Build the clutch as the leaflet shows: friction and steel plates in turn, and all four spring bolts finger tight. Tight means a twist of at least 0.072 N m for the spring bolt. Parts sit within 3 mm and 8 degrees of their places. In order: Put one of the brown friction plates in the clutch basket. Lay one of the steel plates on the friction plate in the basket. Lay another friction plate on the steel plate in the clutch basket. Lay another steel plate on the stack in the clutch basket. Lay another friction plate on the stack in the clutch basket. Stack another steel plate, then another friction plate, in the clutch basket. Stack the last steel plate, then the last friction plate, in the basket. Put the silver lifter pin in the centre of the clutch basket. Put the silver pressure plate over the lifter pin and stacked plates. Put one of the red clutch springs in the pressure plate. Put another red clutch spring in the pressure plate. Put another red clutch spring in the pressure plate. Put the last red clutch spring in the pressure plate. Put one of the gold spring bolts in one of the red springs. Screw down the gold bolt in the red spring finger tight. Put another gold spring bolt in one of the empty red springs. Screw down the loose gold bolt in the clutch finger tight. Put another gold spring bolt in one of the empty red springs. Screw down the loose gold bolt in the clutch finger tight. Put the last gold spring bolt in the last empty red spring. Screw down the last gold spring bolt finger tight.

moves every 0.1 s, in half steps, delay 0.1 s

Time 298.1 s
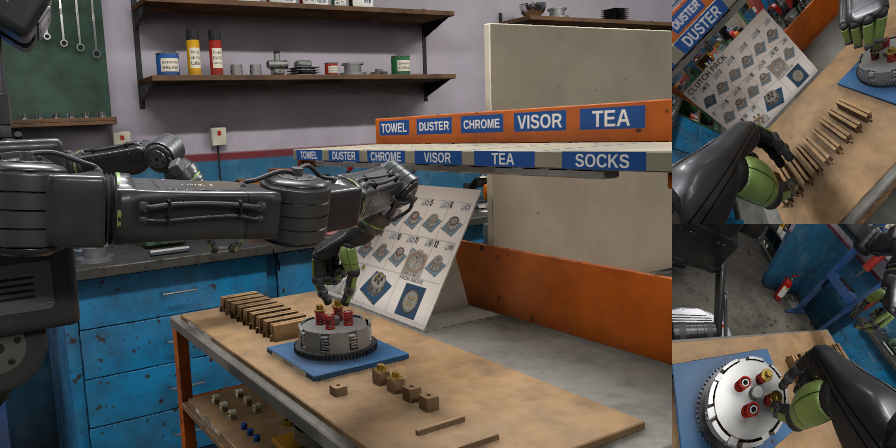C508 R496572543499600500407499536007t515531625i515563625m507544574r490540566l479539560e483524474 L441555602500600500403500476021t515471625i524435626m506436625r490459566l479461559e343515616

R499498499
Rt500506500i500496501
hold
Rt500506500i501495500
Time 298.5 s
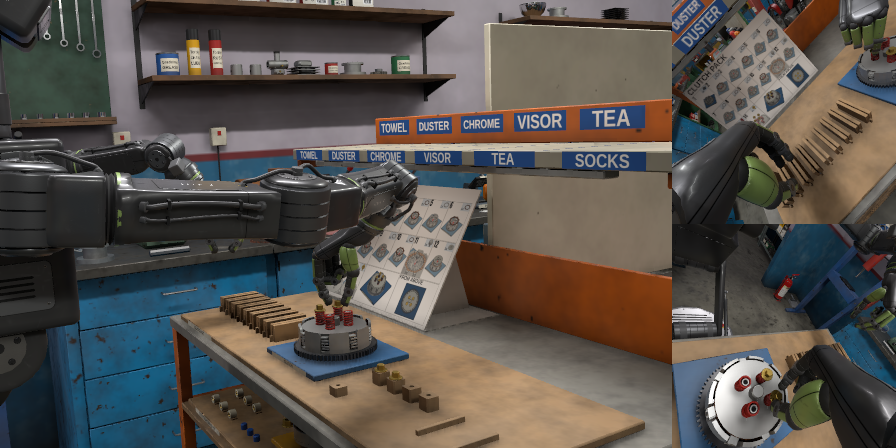C508 R496572544500600500407500536003t515534625i515560626m507544574r490540566l479539560e483524475 L441555602500600500403500476021t515471625i524435626m506436625r490459566l479461559e343515616

Rt500500499i501493499
Ri501493499
Rt500502499i500496500
Rt501510498i501495498m500500499r500500499l500500499
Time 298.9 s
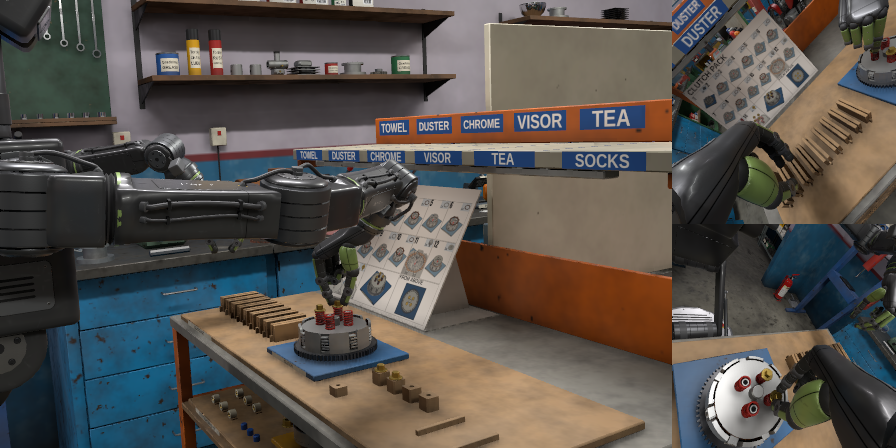C508 R496572544500600500407500536002t515533625i516556626m506544574r490540566l479539560e483524475 L441555602500600500403500476021t515471625i524435626m506436625r490459566l479461559e343515616

Rt502517495i502489495m500500497r500500497l501500497
Rt502521493i503484493
Rm500500497r500500497l501501497
Rm500500497r500500497
Ri503484493m500500497r500500497l500500498
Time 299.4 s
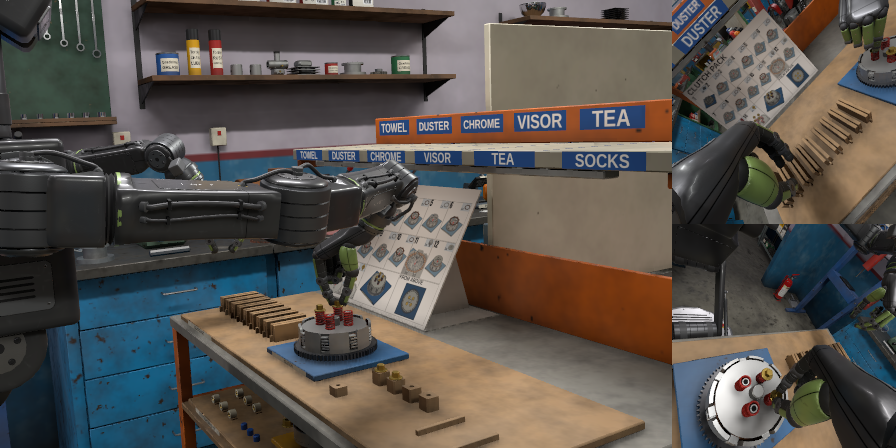C508 R497572544500600500407500536000t514536624i516555625m507544571r490540563l479540557e483524475 L441555602500600500403500476021t515471625i524435626m506436625r490459566l479461559e343515616

R497498497500512500500m500500497r500500497l500500498
R500500497500540500500e518502449
R500500497500568500500t503519494m500500497r500501497l500501498
R502500496501588499500
